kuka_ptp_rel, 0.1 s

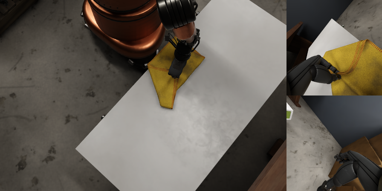R joints -9 48 -19 134 4 -38 -10, 427 -168 709, -1 0 -100, 100 0 -1, 81, tips 13 -10 103, 18 89 104, 3 90 105, -11 90 102. L joints 52 75 -28 105 -39 -55 -1, 205 468 481, -9 3 -100, -96 -27 8, 0, tips 10 -32 105, 14 -43 105, 6 -38 53, -9 -36 46. Torso joints 15. Camera 595 685 1678, -18 -20 -96, -66 75 -3

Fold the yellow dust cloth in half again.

L: PTP_REL {A1 4.81, A2 1.88, A3 1.37, A4 2.34, A5 2.64, A6 -7.10, A7 -0.45}
L: GRIP(0.2)
